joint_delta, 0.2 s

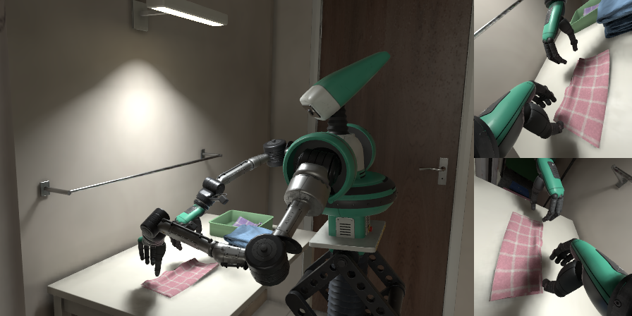R joints 88 13 -104 83 73 -36 22, 493 134 895, 1 4 -100, 53 85 4, 44, tips 15 17 124, 21 76 125, 4 76 125, -13 77 122, -27 78 109. L joints 11 50 -2 97 83 -66 -49, 486 320 891, 12 -9 -99, -62 77 -15, 44, tips 15 -17 124, 21 -76 126, 4 -76 125, -12 -77 122, -27 -79 109. Torso joints 294. Base. Camera -242 1321 1414, 42 -90 -15, -91 -42 1

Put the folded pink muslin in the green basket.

R496490503479550505418499t500500500i500500500m500500500r500500500l500500500 L488509505503542467405501t500500500i500500500m500500500r500500500l500501500 B500500500
